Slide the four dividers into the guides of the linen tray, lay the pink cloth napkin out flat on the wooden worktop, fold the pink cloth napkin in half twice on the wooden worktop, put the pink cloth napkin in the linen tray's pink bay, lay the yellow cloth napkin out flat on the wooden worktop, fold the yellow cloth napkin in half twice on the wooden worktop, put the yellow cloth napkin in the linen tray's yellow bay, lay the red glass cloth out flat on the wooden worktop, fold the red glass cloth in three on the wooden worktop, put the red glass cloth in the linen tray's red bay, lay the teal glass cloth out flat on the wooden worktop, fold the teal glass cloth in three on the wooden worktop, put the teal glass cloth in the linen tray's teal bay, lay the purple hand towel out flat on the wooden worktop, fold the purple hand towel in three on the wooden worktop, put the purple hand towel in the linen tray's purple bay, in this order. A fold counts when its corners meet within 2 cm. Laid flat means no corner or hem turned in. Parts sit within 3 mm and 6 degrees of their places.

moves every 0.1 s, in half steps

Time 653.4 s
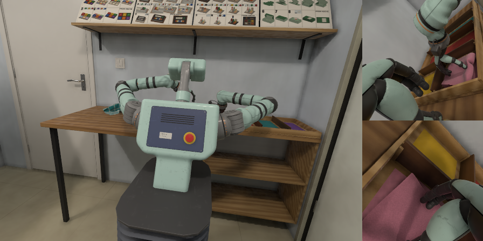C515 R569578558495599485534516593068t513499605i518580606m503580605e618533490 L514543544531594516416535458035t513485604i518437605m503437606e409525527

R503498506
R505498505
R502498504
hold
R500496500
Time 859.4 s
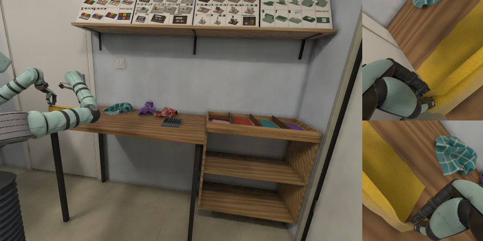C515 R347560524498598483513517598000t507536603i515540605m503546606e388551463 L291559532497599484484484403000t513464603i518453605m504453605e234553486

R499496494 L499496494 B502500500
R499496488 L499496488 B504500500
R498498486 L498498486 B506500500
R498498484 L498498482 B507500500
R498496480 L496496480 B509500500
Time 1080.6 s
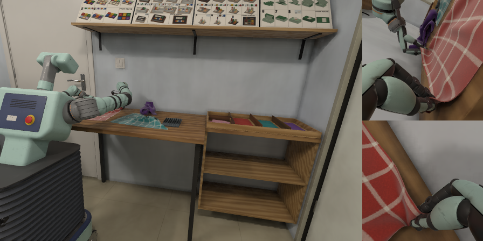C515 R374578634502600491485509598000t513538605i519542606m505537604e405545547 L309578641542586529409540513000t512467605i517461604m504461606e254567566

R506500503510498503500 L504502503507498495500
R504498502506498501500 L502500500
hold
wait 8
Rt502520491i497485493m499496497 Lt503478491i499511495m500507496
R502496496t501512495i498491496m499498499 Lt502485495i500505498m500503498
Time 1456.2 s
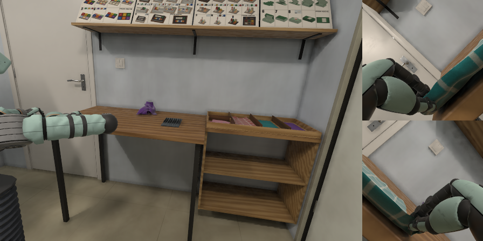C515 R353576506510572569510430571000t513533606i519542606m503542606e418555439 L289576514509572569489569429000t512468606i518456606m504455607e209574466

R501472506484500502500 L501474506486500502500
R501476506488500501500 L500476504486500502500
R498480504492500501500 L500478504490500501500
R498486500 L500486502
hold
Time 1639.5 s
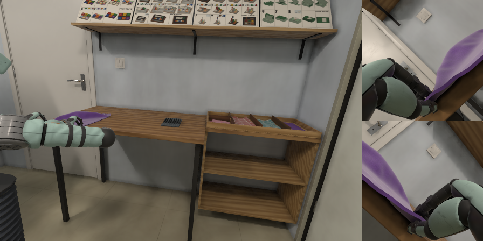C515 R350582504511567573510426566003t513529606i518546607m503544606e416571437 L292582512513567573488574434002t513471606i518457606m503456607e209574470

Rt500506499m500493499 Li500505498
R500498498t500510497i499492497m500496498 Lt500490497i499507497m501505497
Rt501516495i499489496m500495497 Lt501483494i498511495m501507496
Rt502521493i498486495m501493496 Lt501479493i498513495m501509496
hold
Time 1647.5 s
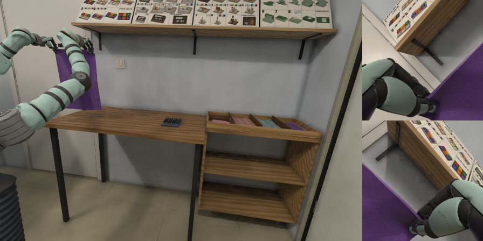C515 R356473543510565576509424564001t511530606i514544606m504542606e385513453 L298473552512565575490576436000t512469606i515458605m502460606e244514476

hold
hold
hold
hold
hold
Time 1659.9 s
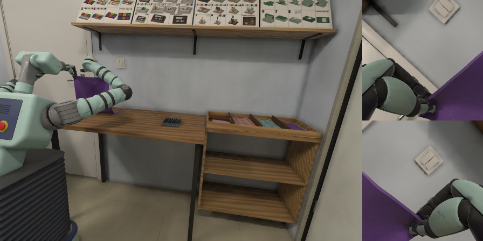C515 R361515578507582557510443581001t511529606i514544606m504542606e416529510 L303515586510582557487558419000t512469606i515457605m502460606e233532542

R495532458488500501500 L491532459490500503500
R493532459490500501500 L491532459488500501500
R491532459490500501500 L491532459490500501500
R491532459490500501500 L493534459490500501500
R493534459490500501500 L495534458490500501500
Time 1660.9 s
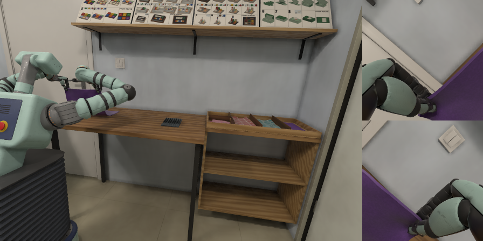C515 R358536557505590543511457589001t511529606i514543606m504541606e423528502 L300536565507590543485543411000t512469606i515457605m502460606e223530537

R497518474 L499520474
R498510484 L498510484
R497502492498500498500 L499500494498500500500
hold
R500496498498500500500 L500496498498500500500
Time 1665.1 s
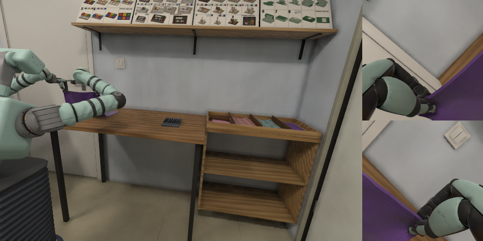C515 R357539554505592540511460591001t511529606i514543606m504541606e414537484 L299539562506591540485540410000t512469606i515457605m502460606e226542516

R504496532 L504496530 B483499500
R506496530 L505494528 B483500500
R502496530 L504496530 B483500500
R502496532 L502498532 B483500500
R504496532 L504496532 B483500501
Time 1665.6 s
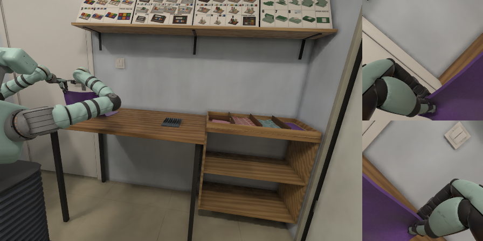C515 R357539555505592540511460591001t511529606i514543606m504541606e409538478 L299539562506591540486540410000t512469606i515457605m502460606e229544507

R504498530 L506496530 B483499501
R504496530 L504496530 B483499500
R504496530 L504496530 B484500500
R504496530 L504496530 B484500500
R502498530 L502496530 B484500500
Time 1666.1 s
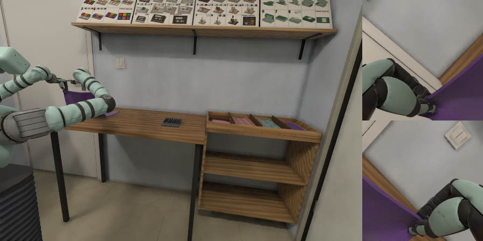C515 R357539555505592540511460591001t511529606i514543606m504541606e404540472 L299539563506591540486540410000t512469606i515457605m502460606e232544499

R503496528 L503496526 B484500501
R503496526 L503496526 B484499501
R503496526 L503496526 B485499500
R505496526 L505496526 B486500500
R503498526 L503498526 B486500500
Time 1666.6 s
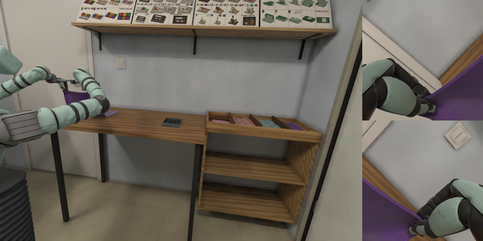C515 R357539555505592540511460591001t511529606i514543606m504541606e399540467 L299539562506591540486540410000t512469606i515457605m502460606e235544492

R501496524 L501498524 B487500500
R500496520 L503496522 B487500501
R502496520 L503496522 B488500501
R502496520 L500496518 B489499500
R502496518 L502496518 B489499500
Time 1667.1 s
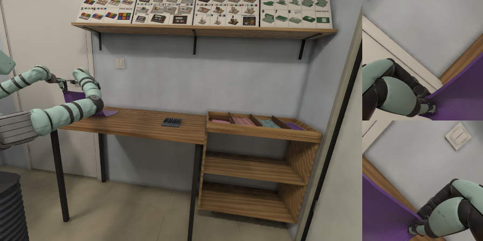C515 R356539555505591540511460591001t511529606i514543606m504541606e393540462 L299539563506591540486541410000t512469606i515457605m502460606e238543485

R504498516 L504498518 B490500500
R502496514 L500496514 B491500500
R500496514 L500496514 B491500500
R501496512 L501498512 B492500500
R501496510 L501496508 B493500500
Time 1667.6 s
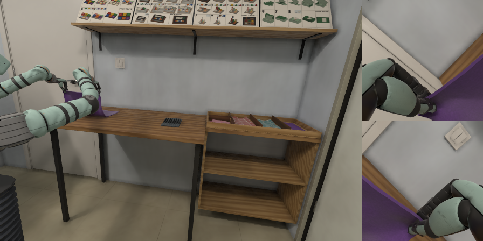C515 R356539555505591540511459591001t511529606i514543606m504541606e389539459 L299539562506591540486541410000t512469606i515457605m502460606e241542480

R501498508 L501496508 B494500500
R501498506 L501496506 B495500500
R500496504 L500496504 B496500500
R500496504 L500498504 B497500500
hold
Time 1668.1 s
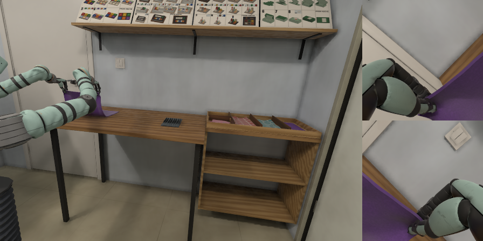C515 R356539555505591540511459591001t511529606i514543606m504541606e387538457 L299539562506591540486541410000t512469606i515457605m502460606e243541478

L500496498 B499500500
hold
R500496498
L498496496
hold
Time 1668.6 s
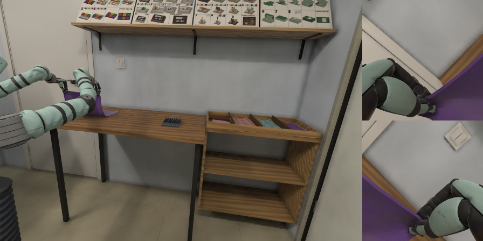C515 R356539555505591540511459591001t511529606i514543606m504541606e386538457 L299539562506591540486541410000t512469606i515457605m502460606e243541478

hold
hold
hold
R498506484e507502493 L498506484e491502495
R496516470502500500500 L495516472502500500500e477514495
R495522460504500500500 L495522462504500500500
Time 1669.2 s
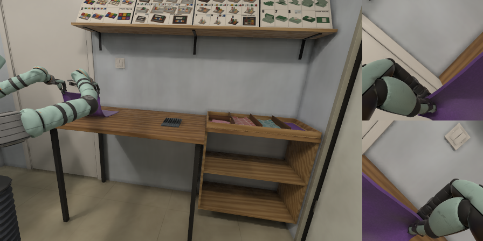C515 R356541551505591542511458590001t511529606i514543606m504541606e390539455 L298542559506591542486542410000t512469606i515457605m502460606e239542477

R497530460 L495532460504500500500
R497532458502500500500 L495532458
R495534454504500500500 L493530457502502500500
R494532450 L494530452504502500500
R494532450502502500500 L494532450504500500500
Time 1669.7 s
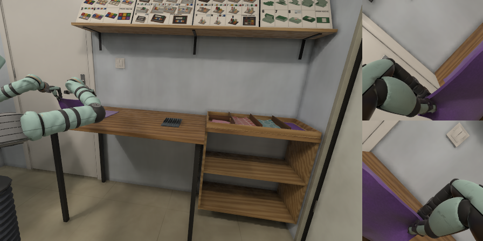C515 R355550541506589545510455589001t511529606i514543606m504541606e400547450 L297550549507589545486546412000t512469606i515457605m502460606e229551475

R494534452504502500500 L494532452504500500500
R495534456504500500500 L495532456
R495532458504500500500 L495532458504500500500
R495532458504502500500 L495532460506498499500
R495530460506502499500 L493532463506498499500e481524490
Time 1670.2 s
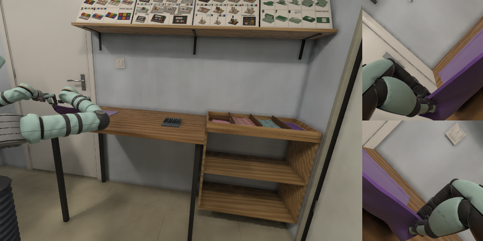C515 R353561528507587549512450586001t511529606i514543606m504541606e407554445 L295561536507586550487551415000t512469606i515457605m502460606e222560473

R493530463506500499500 L493532463506498499500e480522488
R494532464506500499500 L493530463506500499500
R496530464506502499500 L493530463506500499500
R496530466506502499500 L496530464506498499500
R496528468506502499500 L496528466506498499500
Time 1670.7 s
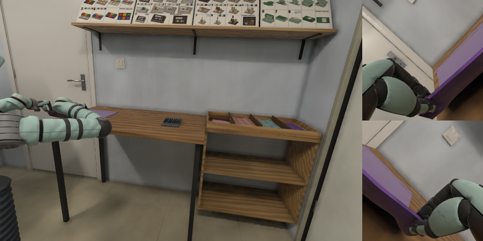C515 R352570519508583555512444582001t511529606i514543606m504541606e411560441 L294570527508583556488556418000t512469606i515457605m502460606e216567469

R499524472506500499500e509516489 L496524470506500499500
R499522474506500497500 L495522474506500499500
R497520476506500497500 L495520476506500499500
R497518478506500499500 L495518478506500499500
R498516482506500499500 L498514482e495510495
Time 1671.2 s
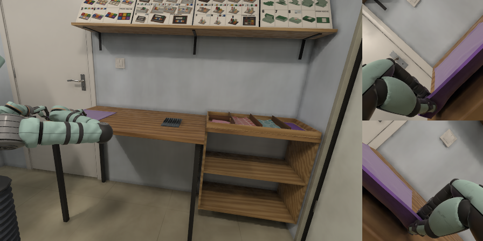C515 R352577513509580560511440579001t511529606i514544606m504541606e413565437 L293577521509579560488561422000t512469606i515457605m502460606e213573466

R496512486 L498510486504498500500e496506497
R497506492 L499504492
L500500496500500500500
hold
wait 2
R500496496
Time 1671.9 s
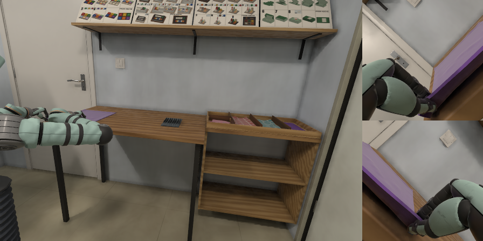C515 R351578512509579560511439578001t511529606i514544606m504541606e413567437 L293578519508579561489562422000t512469606i515457605m502460606e213574465

R500496496502500500500
L500498498502500500500
R500500498504500500500 L500500500504500500500
R500500496506500499500 L502502502504500500500
R500500496506500499500 L502502502506500499500
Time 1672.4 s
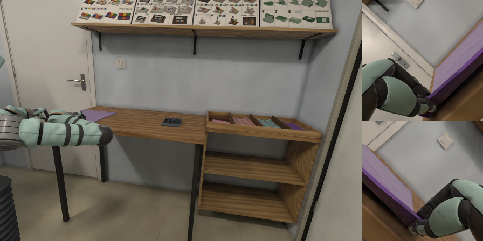C515 R351579512509577563511436576001t511529606i514544606m504541606e413568436 L293579520509577563489564424000t512469606i515457605m502460606e213574465

R500500498504500500500 L500500502506500499500
R500500500506500499500 L500500502506500499500
R500502500506502499500 L500500502506500499500
R498500500502502500500t503519493i502488495m500496497 L500498502500500500500t502483494i501512495m501504497
R498494500494500501500t502511496i503495498m500501498 L500494504494500501500t502491496i502504498m501498498
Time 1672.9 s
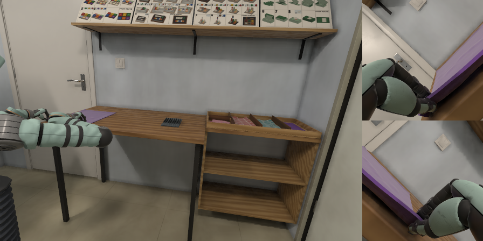C515 R351579512510575565511434574001t511530606i515544606m503542606e413570436 L293579521509575565489566425000t512469606i517457606m502460606e213575465

R500490500488500501500t502504498i503500499m500504499 L500492502488500501500t501496498i502498499m501495499
R500490498484500502500t501496499i502509500m500510500e499480508 L500490498484500502500t500505499i500491500m500488500
R499490494482500502500t500500499i501504499m500505500 L499490494484500502500t500500499i500496500m501494501
R499490490484500502500t500494499i501509499m500508500 L499490490484500502500t500506499i499492499m501491500
R498492486486500502500t500497500i500504500m500503500 L498490486486500502500t500503500i500496500m500496500
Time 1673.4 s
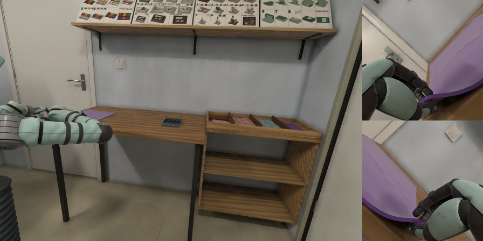C515 R351578511508584553512446583012t512527604i518552605m503552605e412566438 L293578520507584554488554417010t513472604i518449605m504448605e214573466

R496494482490500501500t500492500i500508500m500508500 L498492482490500501500t500509500i500492500m500492500
R496496480498500500500t500496500i500504500m500504500 L496498480496500500500t500505500i500496500m500497500
R498500480506500499500t500491500i500508500m500508500 L496502480504500500500t500508500i500492500m500493500
R498504482512500499500t500496500i500503500m500503500 L498504482512500499500t500504500i500497500m500497500
R496506482516500498500t500492500i500507500m500508500 L498506482518500498500t500508500i500492500m500492500e489512491
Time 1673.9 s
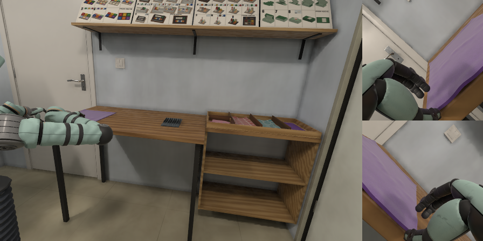C515 R350579506509582556512443581029t512519604i518560605m503560605e413567436 L292579516508582556488557419028t512481604i518440605m504441605e214574465

R496508484518500498500t500496500i500503500m500504500 L500510482518500498500t500504500i500497500m500496500
R496508486516500498500t500492500i500508500m500508500 L500508486516500498500t500508500i500492500m500492500
R497504490510500499500t500489500i500511500m500511500 L501504490510500499500t500512500i500489500m500489500
Rt500488500i500512500m500512500 Lt500513500i500488500m500488500
R500498498m500508500 L500498498
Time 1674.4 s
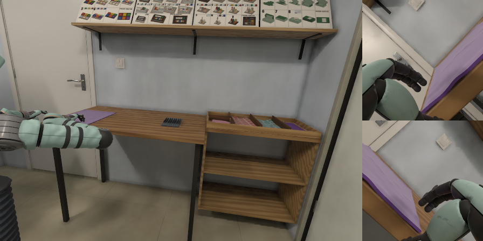C515 R350581504509577564511436576057t512505605i518574605m503575605e414571434 L292581514509576564489565424056t512495604i518426605m504426605e212577464

R500498498
hold
hold
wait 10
R500500498502500498500 L500502498502500500500
R500504498504500498500 L500506498506500499500
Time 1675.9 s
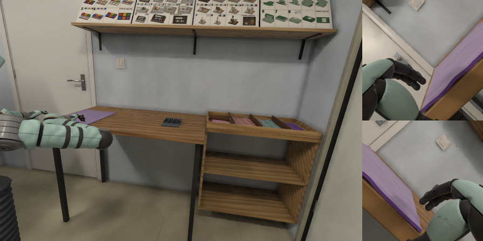C515 R350581504510576564511435575061t512502604i518576605m503576605e414572434 L292581514509576565489565425061t512498604i518424605m504424605e212577463

R500510500506500499500 L500512498508500497500
R500514500508500499500 L498516498508500497500
R500516500510500499500e502506496 L498516498508500499500
R500514500510500499500 L500516498510500499500
R500510498508498499500 L500514496508500499500
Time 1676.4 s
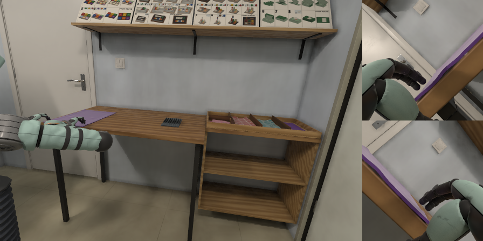C515 R350586505511571570510429570061t512502604i518576605m503576605e414574433 L292586514510570571490571431061t512498604i518424605m504424605e211581461

R500506498 L498508498504502500500
R502502498502500500500
R500500498 L500498498502500500500
hold
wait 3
R500496500
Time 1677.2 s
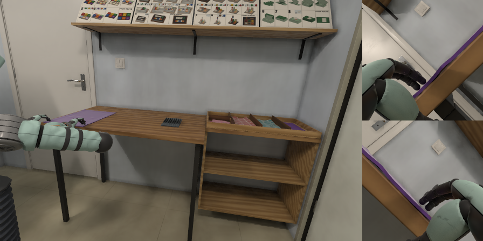C515 R350587505511570571510428569061t512502604i518576605m503576605e414575432 L292587514511569572490573432061t512498604i518424605m504424605e210581461

R502496500
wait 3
L500498498
R500498498
L500498498
R500500498 L500500498
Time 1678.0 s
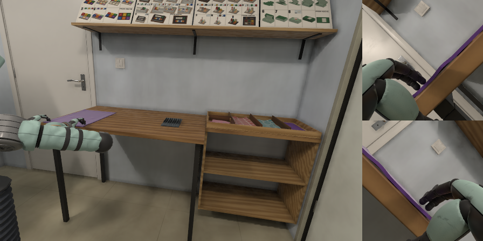C515 R351587505511570571510428569061t512502604i518576605m503576605e414574432 L292587514511569572490573432061t512498604i518424605m504424605e210581461

hold
hold
R498498498 L500498498
R498500498
R500500500
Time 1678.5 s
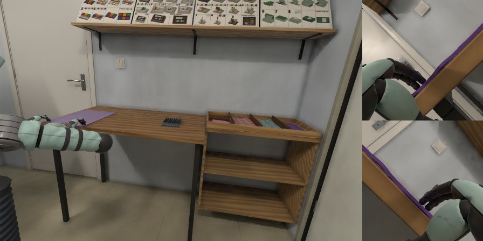C515 R350587505511570571510428569061t512502604i518576605m503576605e414575432 L292588514511569572490573432062t512498604i518424605m504424605e210582460

L500498500
R500498502 L500500502
R500498504 L500498504
R500498504 L500498504
R500498502 L500498504
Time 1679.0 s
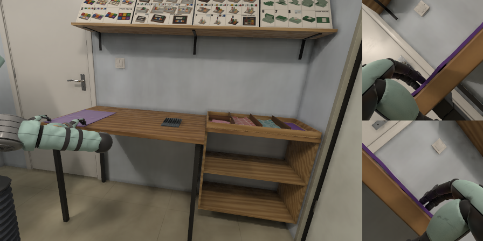C515 R351588506511570571510428569062t512502604i518577605m503577605e414575432 L292588515511569572490573432062t512498604i518423605m504423605e210581461

R500500502 L500498502
R500498504 L500498502
R500498504 L500498504
R500498504 L500498504
R500498502 L500498502
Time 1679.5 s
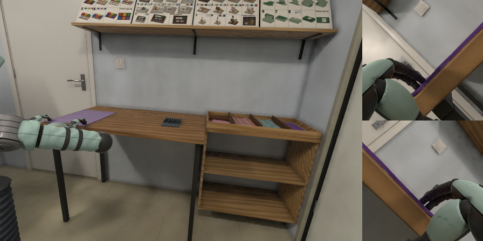C515 R351588508511569571510428569062t512502604i518577605m503577605e414575433 L292588516511569572490573432062t512498604i518423605m504423605e210581461

Ri500499501m500499500
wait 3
Li500501501
R500496500m501498501 L500496500
R500494500i499498500 L500494500
R498492500 L498492500i500502500m499501501
R498488498m500499500 L498486498
